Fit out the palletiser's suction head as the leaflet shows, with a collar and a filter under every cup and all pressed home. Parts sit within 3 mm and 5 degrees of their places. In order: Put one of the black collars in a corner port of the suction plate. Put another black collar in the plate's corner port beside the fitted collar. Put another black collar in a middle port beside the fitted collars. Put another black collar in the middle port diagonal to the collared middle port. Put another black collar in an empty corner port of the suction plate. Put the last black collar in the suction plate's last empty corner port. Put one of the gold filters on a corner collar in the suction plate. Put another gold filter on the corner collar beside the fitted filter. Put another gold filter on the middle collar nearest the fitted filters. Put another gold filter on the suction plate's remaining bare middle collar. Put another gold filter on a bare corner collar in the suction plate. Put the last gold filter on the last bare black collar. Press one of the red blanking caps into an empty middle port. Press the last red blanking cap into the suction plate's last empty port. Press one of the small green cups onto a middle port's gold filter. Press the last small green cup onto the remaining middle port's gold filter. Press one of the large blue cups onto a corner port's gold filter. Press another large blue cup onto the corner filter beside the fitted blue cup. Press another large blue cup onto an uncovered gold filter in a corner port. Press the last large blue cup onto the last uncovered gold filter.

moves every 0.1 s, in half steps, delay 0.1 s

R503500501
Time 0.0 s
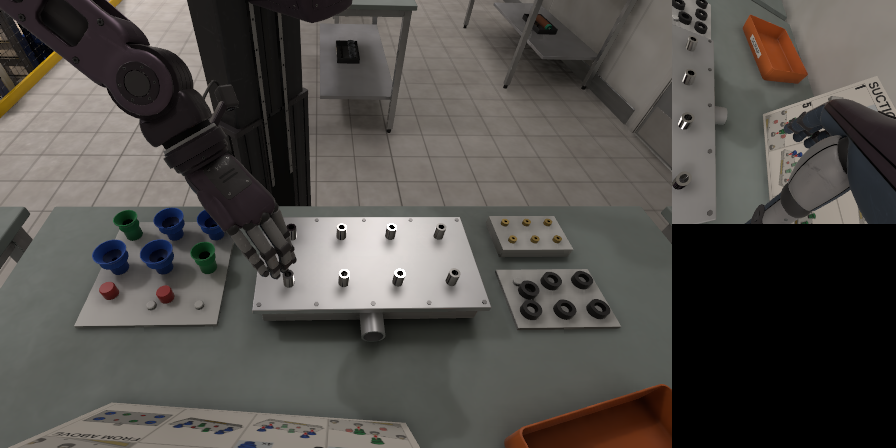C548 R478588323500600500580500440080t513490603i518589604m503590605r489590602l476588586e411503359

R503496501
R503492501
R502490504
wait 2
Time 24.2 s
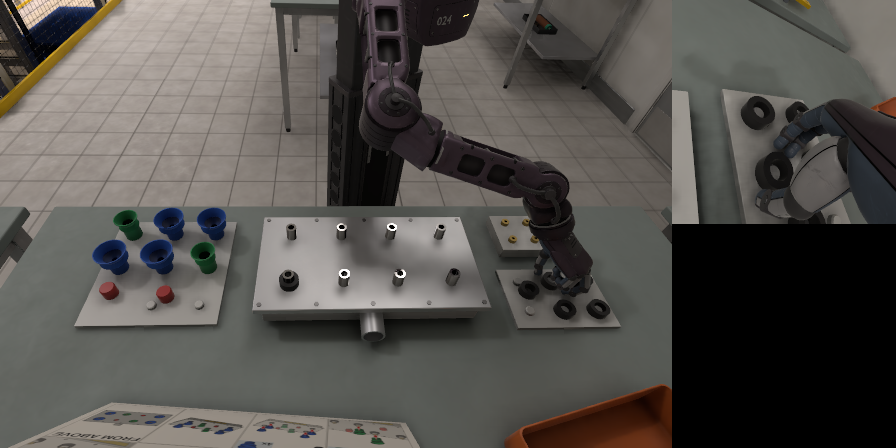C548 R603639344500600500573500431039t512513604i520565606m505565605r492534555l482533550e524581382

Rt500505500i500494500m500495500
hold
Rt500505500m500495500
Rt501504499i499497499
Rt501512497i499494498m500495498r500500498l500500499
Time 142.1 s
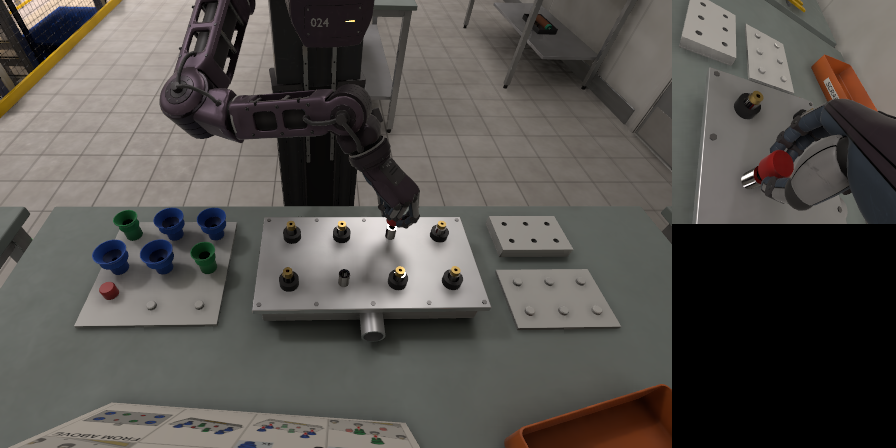C548 R528616361500600501583500445018t513525604i520556605m505555604r492536547l482535542e445582390

R501506502498500496500
R501512502499500494500
R499516503
R501518502
R501518502
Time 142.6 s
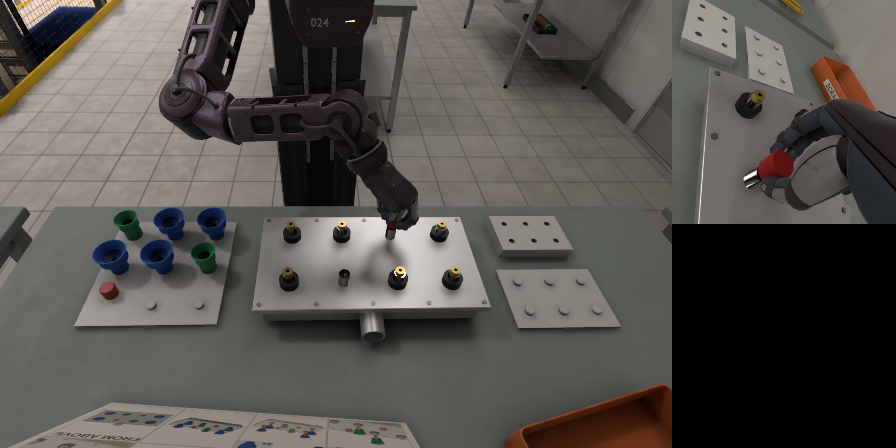C548 R528618361503600500583498445018t513525604i520556605m505555604r492536547l482535542e444584392

R503518503
R501518502
R501516502
R501510502
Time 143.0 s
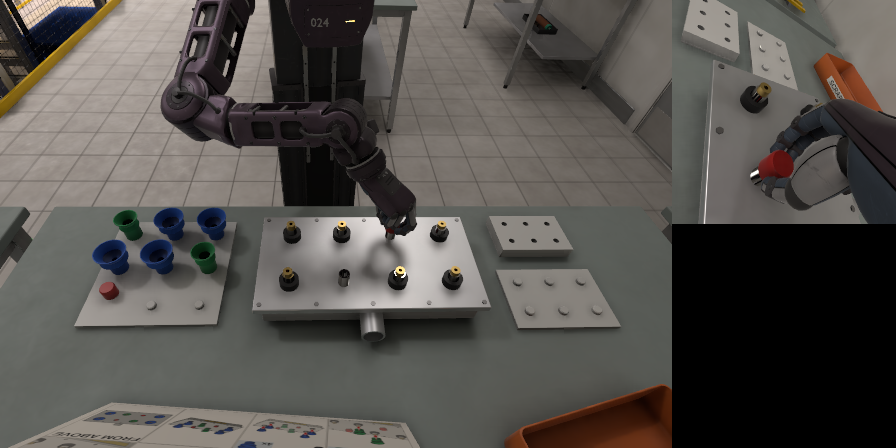C548 R528622361503600500583498445018t513525604i520556605m505555604r492536547l482535542e444586393

hold
hold
R503506501t503517494i498490497m499493497r500500501l500499501
R503512501t505529487i498484494m499487494
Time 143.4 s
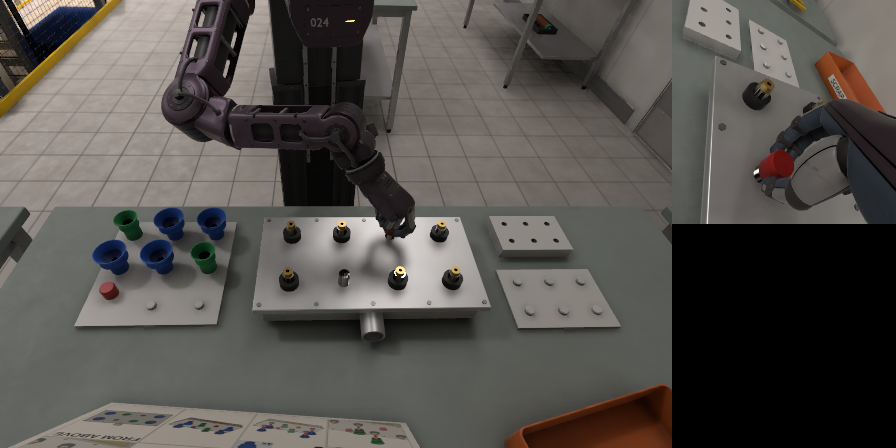C548 R528622361503600500583498445017t513525604i520556605m505555604r492536547l482535542e444586393

R501516502t506535482i497480493m499484493
R501520502
Rt505534482i497480493m500486494r500500499l500501500
Ri498480492
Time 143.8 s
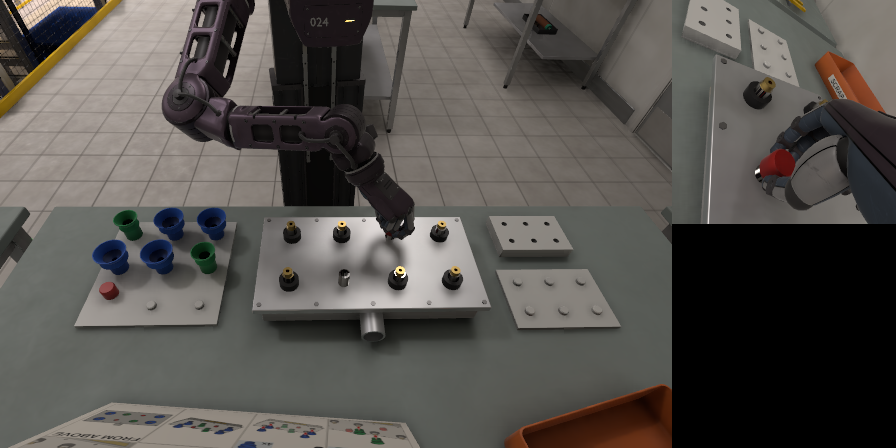C548 R528623361504600500583497445015t513526604i519555605m504553604r492536548l481534543e444587393

Rt505533483i498481492
Rt505531485i496482493m501488495
R503508503t505529486i495483493m500489495
R503502503t504528487i496484494m500490496
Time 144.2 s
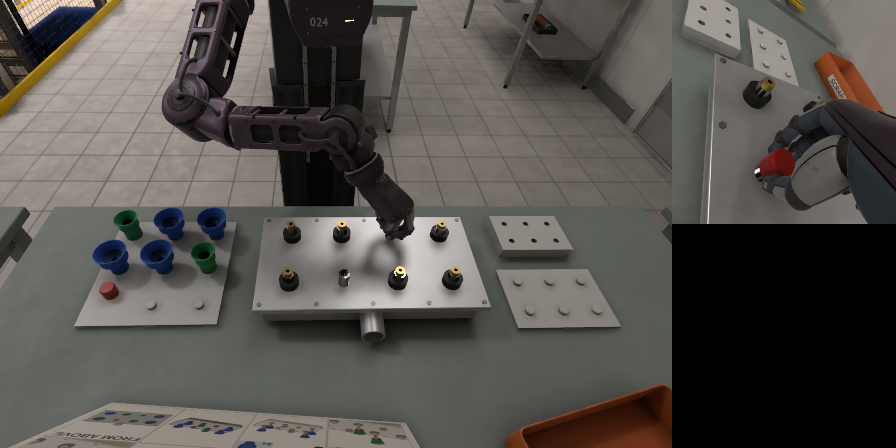C548 R528623360504600499583497445015t513527604i520555605m505553604r492536547l481535543e444587393

R503494503t504527488
R503490501
R503490501t505526488
Rt504524490i499485495m500491496l501500499
